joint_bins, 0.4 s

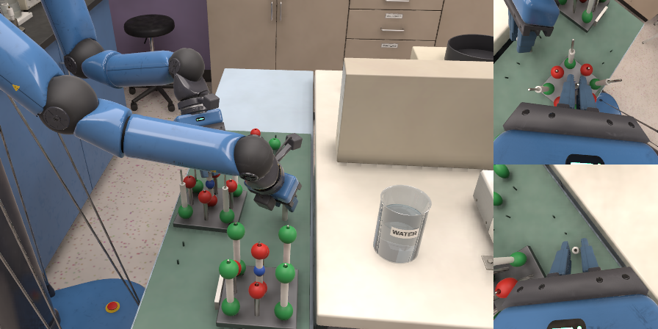R joints -5 36 44 33 -66 107, 675 -47 58, 22 53 -82, 92 -38 0, 23. L joints -22 7 98 21 -77 143, 512 -44 117, 29 -50 -82, -86 -50 0, 10. Torso joints 843. Base. Camera 752 -860 714, -16 81 -57, 98 18 -2

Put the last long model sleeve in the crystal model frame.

128 128 128 128 128 128 21 128 128 127 128 129 128 64 128 128 128 128
